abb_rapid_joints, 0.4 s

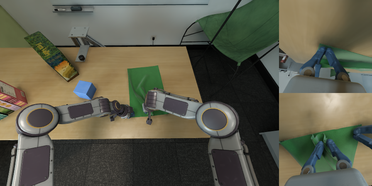R joints 109 1 47 81 46 -24 -16, 423 -51 781, 1 6 -100, -17 98 5, 7. L joints 104 19 42 95 16 -12 -91, 413 45 755, 8 -48 -87, 99 15 0, 0. Torso joints 393. Base. Head 0 63. Camera 223 0 1416, 45 0 -89, 0 -100 0
T_ROB_R: MoveAbsJ [108.7,0.6,46.9,81.5,46.1,-24.4,-15.6], vmax, fine, tool0;
T_ROB_R: g_MoveTo 6.9;
T_ROB_L: MoveAbsJ [103.6,18.7,42.4,94.6,16.4,-11.7,-91.3], vmax, fine, tool0;
T_ROB_L: g_MoveTo 0.0;
Set_torso [393.1];
Set_base [0.0,0.0,0.0];
Set_head [0.0,63.1];

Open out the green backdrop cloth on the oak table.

T_ROB_R: MoveAbsJ [111.9,21.4,44.9,90.0,35.7,-26.0,-27.8], vmax, fine, tool0;
T_ROB_R: g_MoveTo 6.4;
T_ROB_L: MoveAbsJ [103.5,18.7,42.2,94.7,16.5,-11.7,-91.3], vmax, fine, tool0;
T_ROB_L: g_MoveTo 0.3;
Set_base [0.0,0.2,0.0];
Set_head [-0.2,63.0];
